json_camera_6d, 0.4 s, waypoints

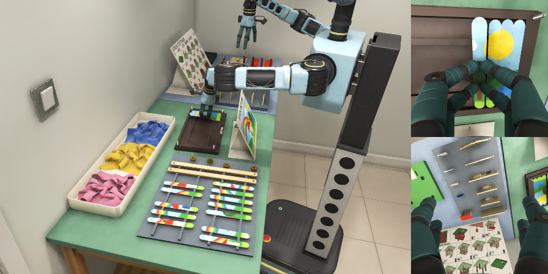R 206 -475 1576, -2 83 55, -48 48 -74, 112, tips 19 -66 131, 19 66 131, -19 66 131, -19 -66 131. L -1 -108 1508, -15 73 66, 16 -64 75, 1, tips 18 8 130, 19 -9 130, -19 -8 131, -19 9 130. Base. Camera 798, 2 -83 -56
{"right": {"position": [0.206, -0.475, 1.576], "rotation": [0.877, 0.283, -0.389, -0.480, 0.478, -0.736], "gripper": 0.112, "thumb": [0.019, -0.066, 0.131], "index": [0.019, 0.066, 0.131], "middle": [-0.019, 0.066, 0.131], "ring": [-0.019, -0.066, 0.131]}, "left": {"position": [-0.001, -0.108, 1.508], "rotation": [-0.975, -0.221, 0.022, 0.163, -0.645, 0.747], "gripper": 0.001, "thumb": [0.018, 0.008, 0.130], "index": [0.019, -0.009, 0.130], "middle": [-0.019, -0.008, 0.131], "ring": [-0.019, 0.009, 0.130]}, "base": [0.000, 0.000, 0.000]}

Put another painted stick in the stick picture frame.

{"right": {"position": [0.206, -0.474, 1.576], "rotation": [0.877, 0.284, -0.388, -0.480, 0.478, -0.735], "gripper": 0.112, "thumb": [0.019, -0.066, 0.131], "index": [0.019, 0.066, 0.131], "middle": [-0.019, 0.066, 0.131], "ring": [-0.019, -0.066, 0.131]}, "left": {"position": [0.000, -0.104, 1.508], "rotation": [-0.982, -0.185, 0.050, 0.165, -0.684, 0.711], "gripper": 0.006, "thumb": [0.018, 0.013, 0.131], "index": [0.019, -0.013, 0.130], "middle": [-0.019, -0.012, 0.130], "ring": [-0.019, 0.012, 0.131]}, "base": [0.000, 0.000, 0.000]}
